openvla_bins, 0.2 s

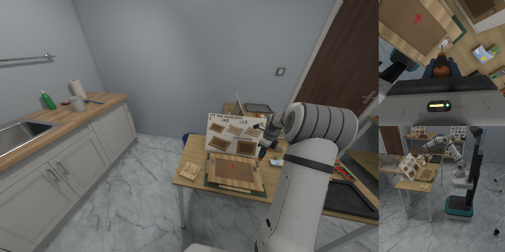R 430 163 743, 1 84 55, 80 -33 51, 32. Base. Camera 1531, 0 -83 -55

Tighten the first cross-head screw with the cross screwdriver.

128 126 127 128 143 137 1 128 128 128
